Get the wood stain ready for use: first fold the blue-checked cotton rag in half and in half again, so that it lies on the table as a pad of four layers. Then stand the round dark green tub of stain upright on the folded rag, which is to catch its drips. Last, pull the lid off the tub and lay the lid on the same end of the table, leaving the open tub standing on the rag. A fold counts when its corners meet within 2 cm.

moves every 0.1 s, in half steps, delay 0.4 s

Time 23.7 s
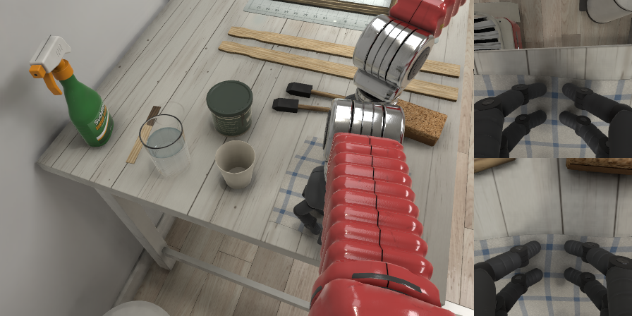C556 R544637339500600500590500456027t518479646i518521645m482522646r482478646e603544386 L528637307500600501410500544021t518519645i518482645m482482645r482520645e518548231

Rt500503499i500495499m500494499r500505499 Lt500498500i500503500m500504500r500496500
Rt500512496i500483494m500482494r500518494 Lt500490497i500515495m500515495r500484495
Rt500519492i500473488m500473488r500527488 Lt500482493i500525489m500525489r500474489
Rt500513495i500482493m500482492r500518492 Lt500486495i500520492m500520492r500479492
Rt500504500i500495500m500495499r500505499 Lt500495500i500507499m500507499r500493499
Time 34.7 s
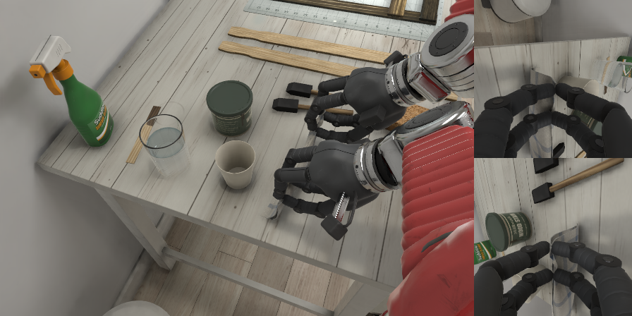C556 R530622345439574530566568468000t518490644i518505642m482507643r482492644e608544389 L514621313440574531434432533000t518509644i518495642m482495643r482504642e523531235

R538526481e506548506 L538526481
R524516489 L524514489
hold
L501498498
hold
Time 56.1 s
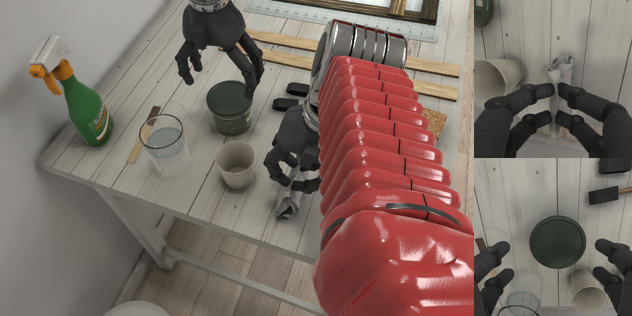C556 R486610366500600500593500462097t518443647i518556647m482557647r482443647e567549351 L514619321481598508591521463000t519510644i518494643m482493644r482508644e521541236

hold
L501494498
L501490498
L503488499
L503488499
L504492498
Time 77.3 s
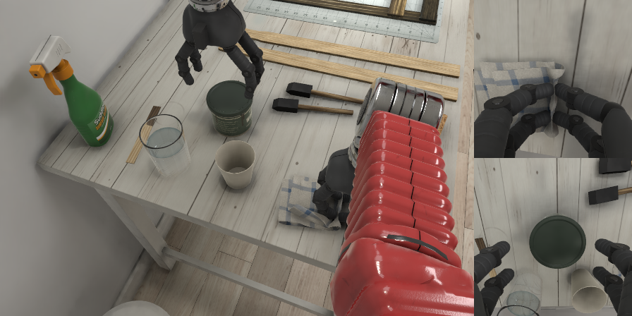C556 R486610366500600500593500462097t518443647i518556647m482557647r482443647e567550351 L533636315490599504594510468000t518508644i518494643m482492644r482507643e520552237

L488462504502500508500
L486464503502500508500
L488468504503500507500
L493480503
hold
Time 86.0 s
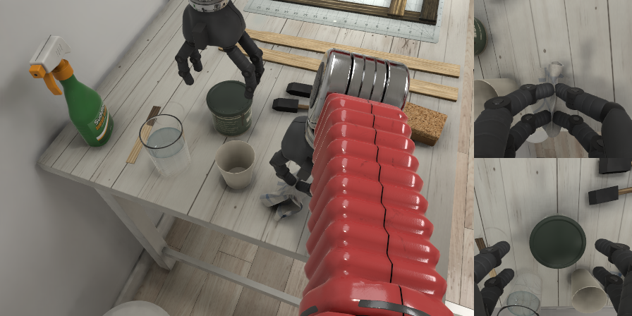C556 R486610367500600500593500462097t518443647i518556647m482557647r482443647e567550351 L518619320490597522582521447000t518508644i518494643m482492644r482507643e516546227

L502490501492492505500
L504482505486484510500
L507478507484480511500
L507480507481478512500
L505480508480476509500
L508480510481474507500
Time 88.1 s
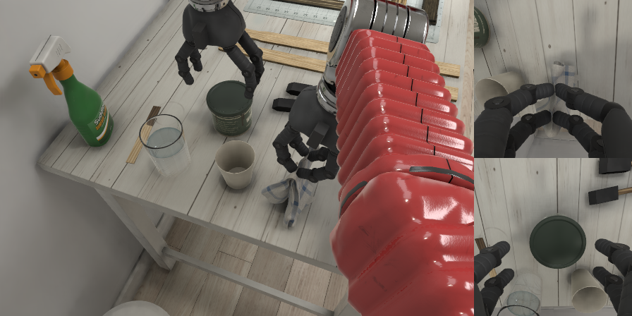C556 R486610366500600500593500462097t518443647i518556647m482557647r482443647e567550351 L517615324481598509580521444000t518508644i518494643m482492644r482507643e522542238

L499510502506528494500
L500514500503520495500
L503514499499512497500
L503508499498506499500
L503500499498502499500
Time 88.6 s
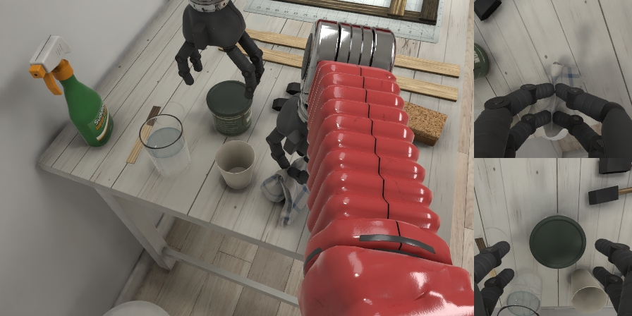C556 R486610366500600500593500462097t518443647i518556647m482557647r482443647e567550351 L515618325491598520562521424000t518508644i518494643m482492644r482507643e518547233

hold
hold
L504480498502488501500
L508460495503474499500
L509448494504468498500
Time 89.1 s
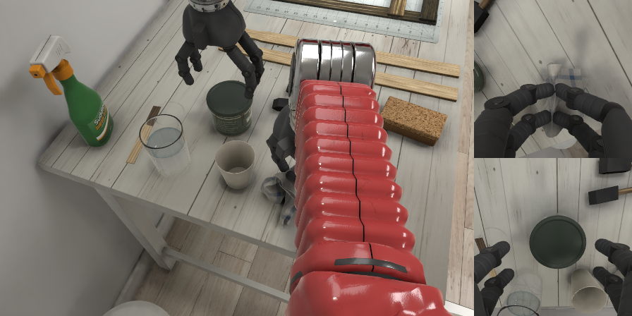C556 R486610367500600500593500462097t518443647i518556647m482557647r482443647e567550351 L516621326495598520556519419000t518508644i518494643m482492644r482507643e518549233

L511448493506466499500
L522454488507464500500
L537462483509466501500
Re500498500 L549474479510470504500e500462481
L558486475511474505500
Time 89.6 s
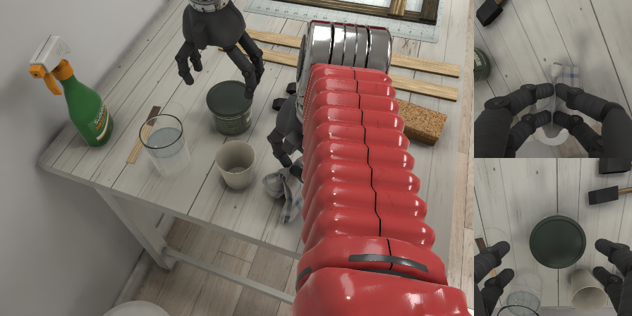C556 R486610366500600500593500462097t518443647i518556647m482557647r482443647e567550351 L517613325492597521570520431000t518508644i518494643m482492644r482507643e518543231

L561494475511476505500
L562494473512476503500
L555494476511480505500
L545496481510484504500
L528498489506490502500
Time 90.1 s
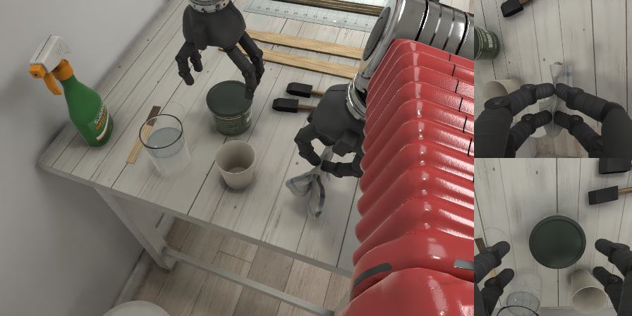C556 R486610367500600500593500462097t518443647i518556647m482557647r482443647e567549351 L528606320483595527585528456000t518508644i518494643m482492644r482507643e518534226

hold
hold
hold
hold
hold
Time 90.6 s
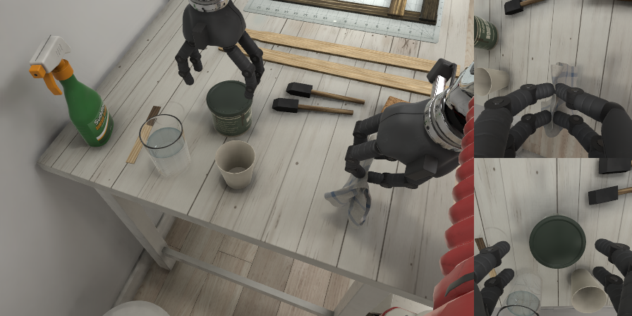C556 R486610366500600500593500462097t518443647i518556647m482557647r482443647e567549351 L539606316476592531590534471000t518508644i518494643m482492644r482507643e519531225

hold
hold
hold
hold
L494512501
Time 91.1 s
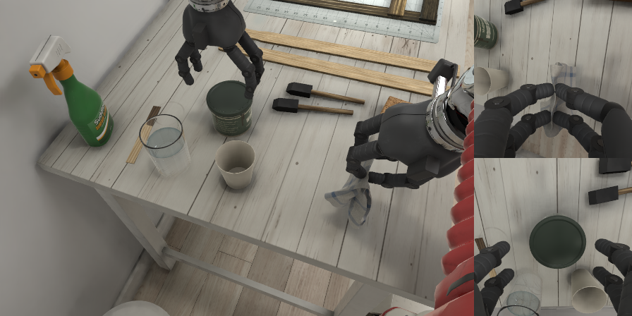C556 R486610366500600500593500462097t518443647i518556647m482557647r482443647e567549351 L539606316476592531590533471000t518508644i518494643m482492644r482507643e519531225

L487528506
L474532512
L462524516r500463473
L456516517
L455512519501500503500
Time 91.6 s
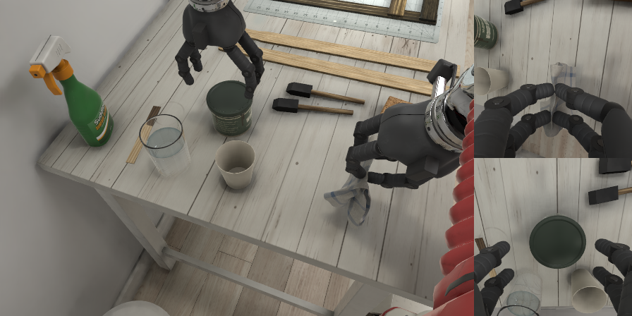C556 R486610366500600500593500462097t518443647i518556647m482557647r482443647e567549351 L538608316476592531590533471000t518508644i518494643m482492644r482507643e518533226

L455508519503498507500e502506508
L455504519504498509500
L458502518505498510500
L463502514505498510500
L479500508
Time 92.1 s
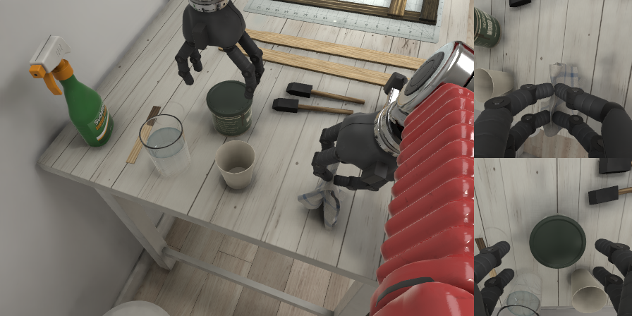C556 R486610366500600500593500462097t518443647i518556647m482557647r482443647e567549351 L527614321475592531589534471000t518508644i518494643m482492644r482507643e518538227

hold
L502496501
hold
hold
hold
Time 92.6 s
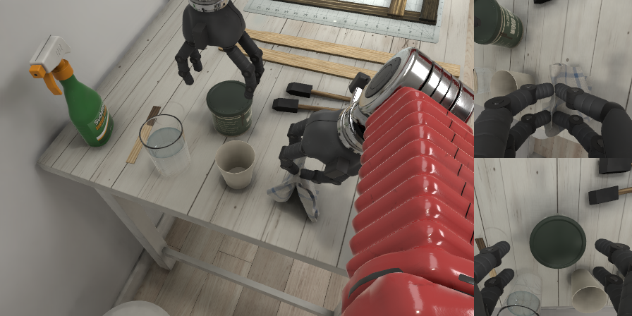C556 R486610367500600500593500462097t518443647i518556647m482557647r482443647e567549351 L517615324468589533587541474000t518508644i518494643m482492644r482507643e518539228

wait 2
L501498498
hold
L504500498500502500500
L507502497500506500500
L508504495498510499500
L509508496496512500500
L510512495494514498500
L512514496493512496500
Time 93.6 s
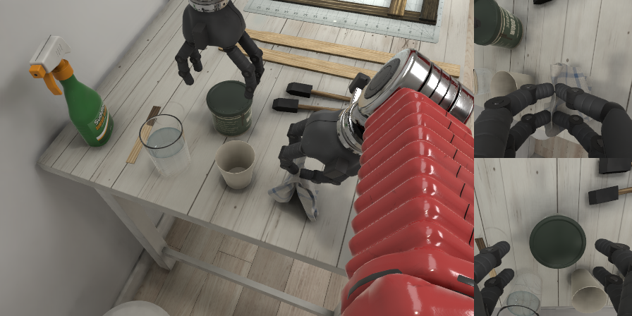C556 R486610366500600500593500462097t518443647i518556647m482557647r482443647e567549351 L518616324469589534587541472000t518508644i518494643m482492644r482507643e517539228

L510516495490510494500
L509516496487508494500
L508520498484504492500
L508522498482500491500
L507524500480498490500
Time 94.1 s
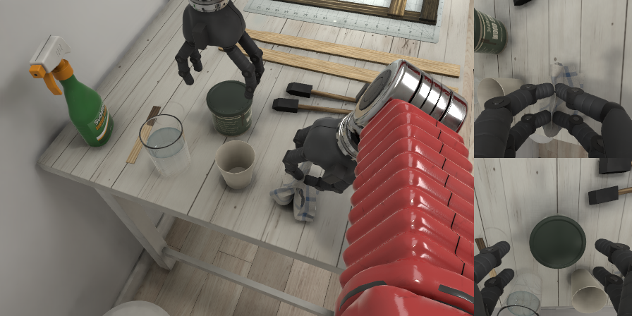C556 R486610366500600500593500462097t518443647i518556647m482557647r482443647e567549351 L520620323475592532584536460000t518508644i518494643m482492644r482507643e517542228

L504522500480494487500
L502516501484494488500
hold
hold
hold
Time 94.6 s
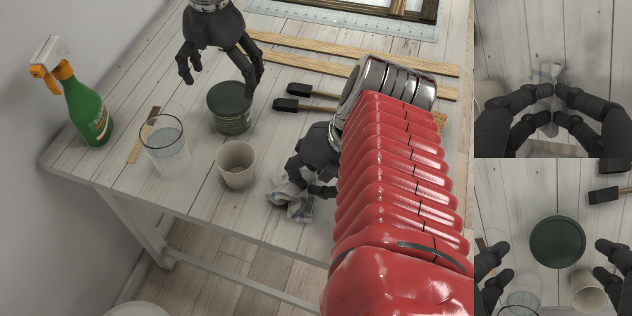C556 R486610367500600500593500462097t518443647i518556647m482557647r482443647e567549351 L522627322485598516587521456000t518508644i518494643m482492644r482507643e520546235

hold
L488502504491494492500
L476508511485490483500
L473512513484490480500
L474514512486492484500i500536474
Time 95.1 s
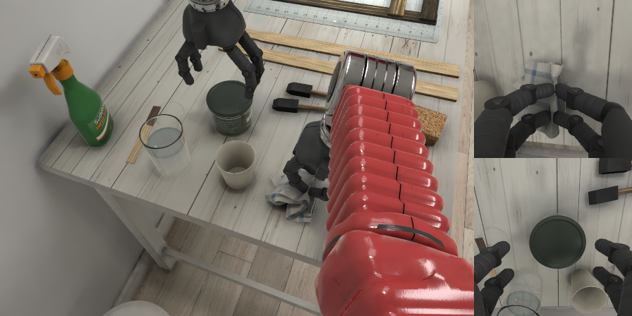C556 R486610367500600500593500462097t518443647i518556647m482557647r482443647e567549351 L522628322487598513588517456000t518508644i518494643m482492644r482507643e520547236

L480514509493494493500t500482490i500527484m500529482r500472483
L486514508t500498498i500506497m500508496r500493497
L491504504t500510503i500489503m500491502r500510503
L496496500t500511503i500486503m500489502r500513503
L501490498t500512503i500484503m500487502r500514503
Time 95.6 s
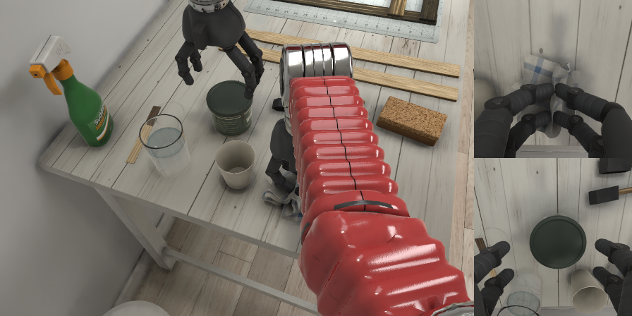C556 R486610366500600500593500462097t518443647i518556647m482557647r482443647e567549351 L516632325500600500593500462000t518508644i518494643m482492644r482507644e524555245

L504486498t500505501i500492502m500493502r500507502
L507474497t500501500i500498501m500498501r500502501
L513464494501500503500t500497500i500502500m500502500r500498500
L525468487505500515500t500494500i500506500m500506500r500494500
L535482482510500525500m500506500r500493500
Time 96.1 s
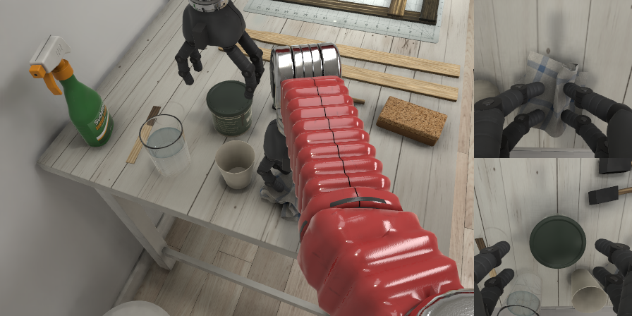C556 R486610367500600500593500462097t518443647i518556647m482557647r482443647e567549351 L515631325500600500593500462025t518521647i518480646m482480647r482520647e525555245

L536492480512500526500t500495500i500505500m500505500e492452476
L533498481512500526500t500487495i500518493m500518493r500482492e498456485
L522500488507500516500t500499500i500502500m500502500r500499500e500478493
Lr500502501
L500498500500500500500t500505502m500494502
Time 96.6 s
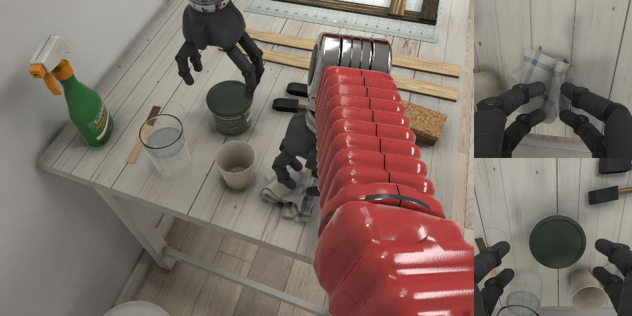C556 R486610366500600500593500462097t518443647i518556647m482557647r482443647e567549351 L521626322485599506591516463014t518514647i518485647m482485647r482514647e522545240

hold
L501496498501500503500t500501500i500498500m500498500r500502500
L498498496506498513500t500505500i500495500m500495500r500505500
L493498493510494525500t500508500i500492500m500492500r500508500
L491500492511492531500t500510500i500490500m500489500r500511500
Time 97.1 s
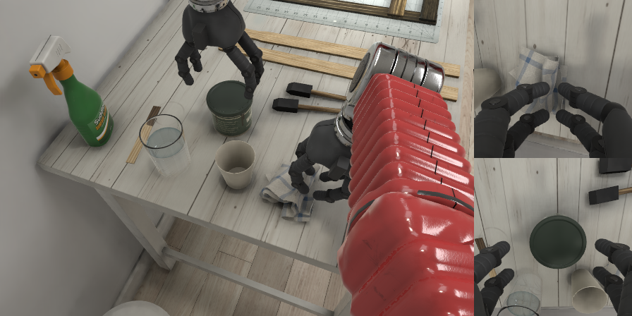C556 R486610367500600500593500462097t518443647i518556647m482557647r482443647e567549351 L523626321477597509590524463009t518513647i518487647m482488646r482512647e522542239

L490502494511494531500t500511500i500489500m500488500r500512500
L487510499508496521500t500511500i500488500m500488500r500512500
L486518503504498512500t500511500i500488500m500488500r500512500
L488522504i500491500
L490518505
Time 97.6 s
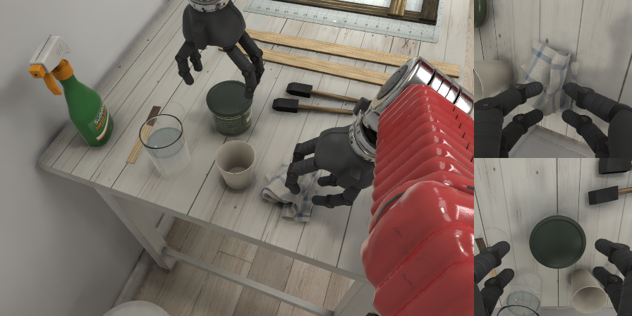C556 R486610367500600500593500462097t518443647i518556647m482557647r482443647e567549351 L520627320457589515584545470030t518524647i518477647m482477646r482523647e524538240

L491514504
L492512502
hold
hold
L510500495t500502500r500501500
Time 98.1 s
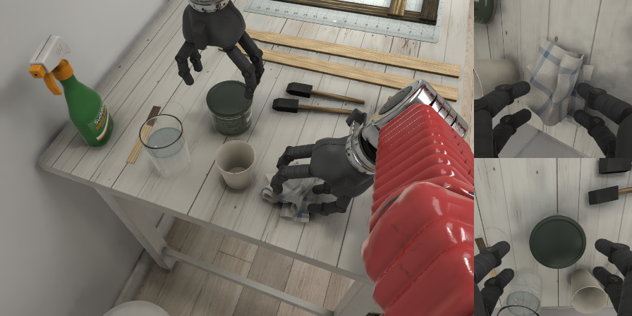C556 R486610366500600500593500462097t518443647i518556647m482557647r482443647e567549351 L516632321453587516582550472053t518535647i518465647m482465646r482534647e524541242

L521500492
L528498489r500502500
L531498489t500503501r500503500
L537500486
L543500485r500503500
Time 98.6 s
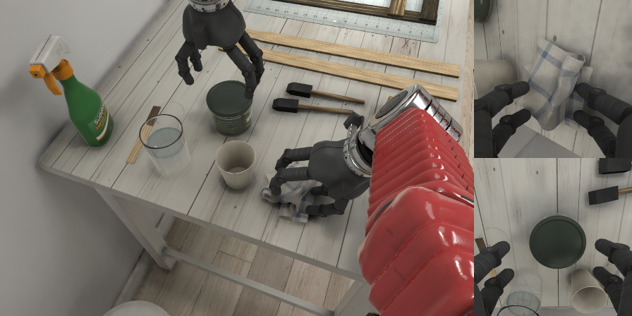C556 R486610367500600500593500462097t518443647i518556647m482557647r482443647e567549351 L518633320453587516582550472052t518534646i518465647m482465646r482533646e524542242

L546500484
L547500482t500504500
L547500482r500503501
L546498484
L546498484r500504501
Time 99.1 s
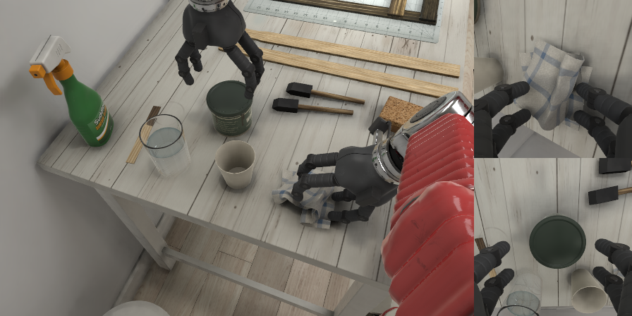C556 R486610366500600500593500462097t518443647i518556647m482557647r482443647e567549351 L527633317453587516582550472052t518534647i518465647m482465646r482534646e525540243

L544500483t501504501
L544500483e510494514
L540500485
L524500492
hold
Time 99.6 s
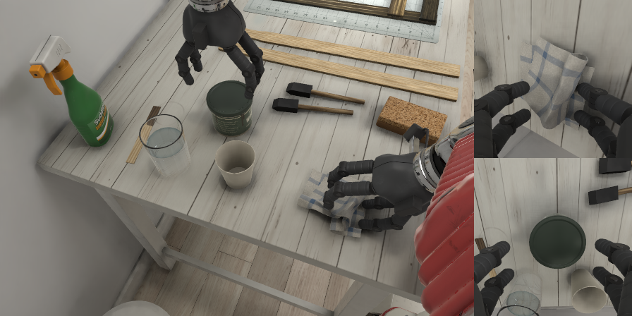C556 R486610366500600500593500462097t518443647i518556647m482557647r482443647e567549351 L539633313453587516582550472054t518535646i518465647m482465646r482534647e527539245

hold
Lt499503500
Lr500504500
L501502498499502497500
L497504501495504485500
L493506503488508474500t500503501r500504501
L492508505485512467500
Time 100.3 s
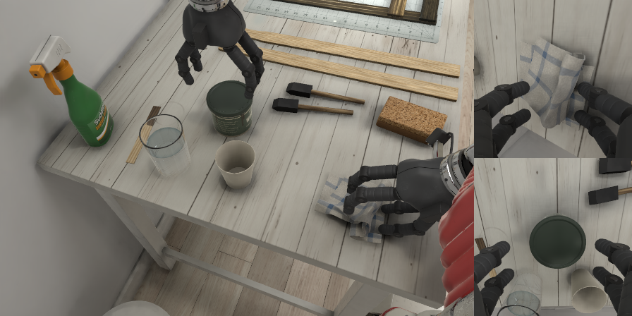C556 R486610366500600500593500462097t518443647i518556647m482557647r482443647e567549351 L544633311453587516582550472054t518535646i518465647m482465646r482535647e528538247

L494510506486514465500
L495510504487512468500
L497510505486510470500t500502500
L497510505488510474500t500501500
L498508503489508479500r500503501
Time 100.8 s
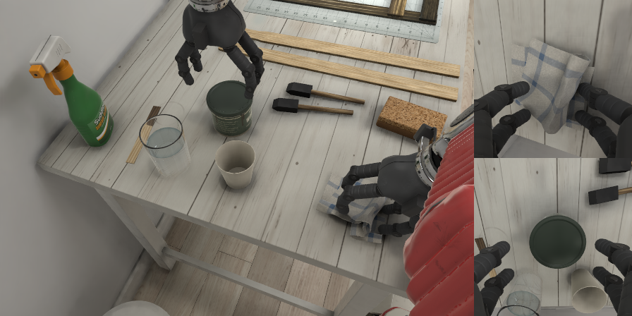C556 R486610366500600500593500462097t518443647i518556647m482557647r482443647e567549351 L543634312475596511588528461055t518536647i518465647m482465646r482535647e523542240

L499508502492506483500
L502506501494502487500t500501500i500497500m500497500r500505501
L499504502r500506501
L496502502500500500500i500497500m500497500r500507500
L496502502t500503500i500495500m500495500r500508500
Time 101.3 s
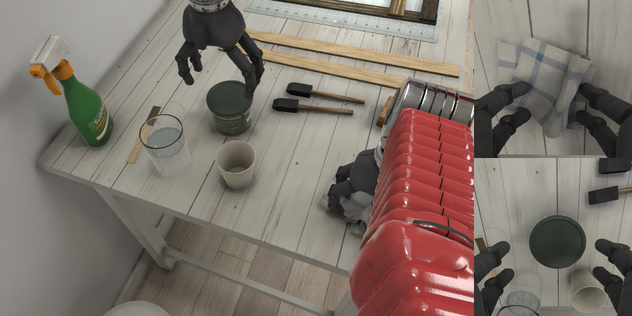C556 R486610366500600500593500462097t518443647i518556647m482557647r482443647e567549351 L543636313497600501588503453056t518537647i518465647m482465646r482536647e521549239

L496502502t500502500m500497500
L494502501t500505500i500492500m500495500r500509500
L496502502t500502499i500495500m500497500r500506500
L496502502t500504500i500492500m500493500r500508500
L496502502t500502500m500495500r500505500
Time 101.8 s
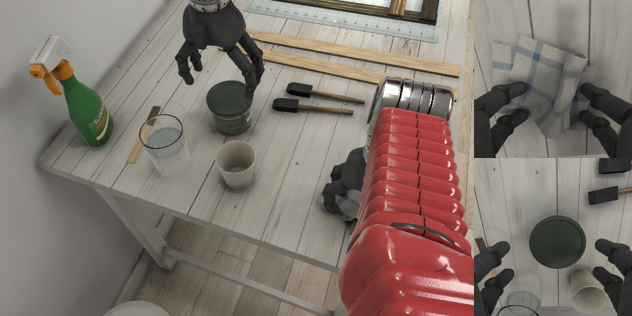C556 R486610366500600500593500462097t518443647i518556647m482557647r482443647e567549351 L542637314500600500588500453063t518540647i518461646m482461646r482542646e521551239

L496502502t500505500i500492500m500492500r500507500
L496502502t500503500i500495500m500495500r500504500
L494502501t500506500i500493500m500492500r500506500
L493502503t500504500
L493500503t500507500i500492500m500492500r500506501
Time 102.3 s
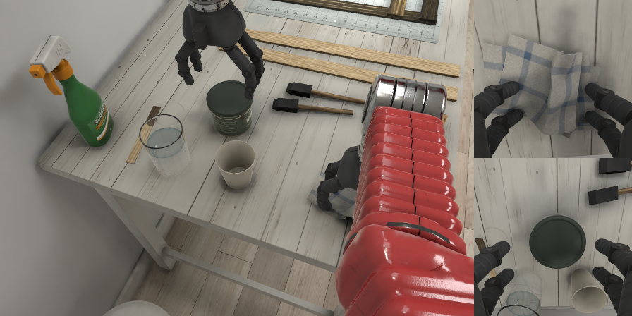C556 R486610366500600500593500462097t518443647i518556647m482557647r482443647e567549351 L540637314500600500588500453076t518545647i518452646m482454646r482549646e521551239

L496500502i500495500m500495500r500503501
L496502502t500507500i500493500m500493500r500505501
L496502502i500496499m500499500r500503500
L496500502t501507499i500494499m500498500r500505500
L496500502t501506499
